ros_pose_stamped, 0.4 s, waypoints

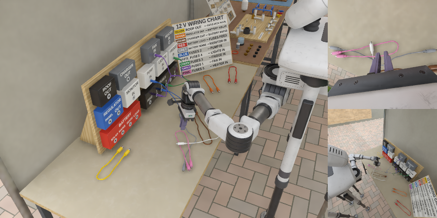R 617 162 85, 15 14 -98, 66 -75 0, 10. Base. Camera 145 1166 1051, 39 -69 -61, -88 -46 -4
pose: {position: {x: 0.6173, y: 0.1617, z: 0.0850}, orientation: {x: -0.930, y: -0.352, z: -0.097, w: 0.037}}
gripper: {position: 0.0102}
base: {forward: 0.0000, left: 0.0000, turn_left: 0.000}

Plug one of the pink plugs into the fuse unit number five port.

pose: {position: {x: 0.6019, y: 0.1886, z: 0.0859}, orientation: {x: -0.872, y: -0.477, z: -0.093, w: 0.053}}
